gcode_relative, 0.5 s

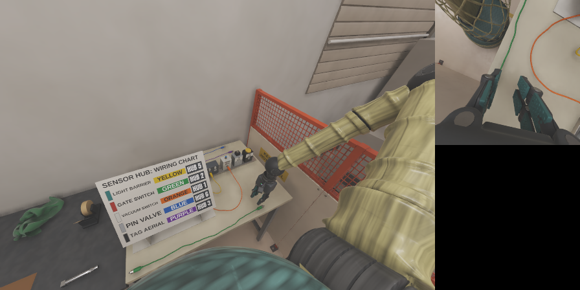R 408 -409 954, -1 19 -98, 99 14 2, 36. Base. Camera 127 -37 1678, 69 -32 -65, -42 -91 0

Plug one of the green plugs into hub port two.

G91 G1 X-23.8 Y-1.5 Z-7.7 A1.3 B0.0 C-8.4 S36.0
